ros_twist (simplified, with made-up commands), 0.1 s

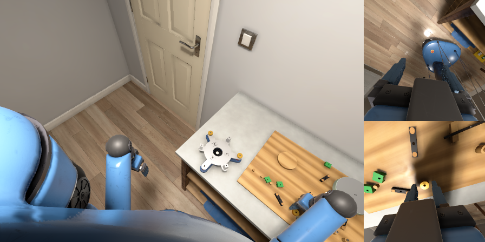R 325 -406 41, 1 -1 -100, -57 -82 0, 38. L 264 287 110, 0 0 -100, 0 -100 0, 94. Base. Camera 98 22 836, 53 17 -83, 31 -95 0

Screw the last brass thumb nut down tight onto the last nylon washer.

right_twist: {linear: {x: 0.001, y: 0.001, z: -0.047}, angular: {x: -0.03, y: -0.01, z: 0.28}}
right_gripper: {position: 0.038}
left_twist: {linear: {x: 0.000, y: 0.000, z: 0.000}, angular: {x: 0.00, y: 0.00, z: 0.00}}
left_gripper: {position: 0.094}
cmd_vel: {linear: {x: 0.000, y: 0.000}, angular: {z: 0.00}}
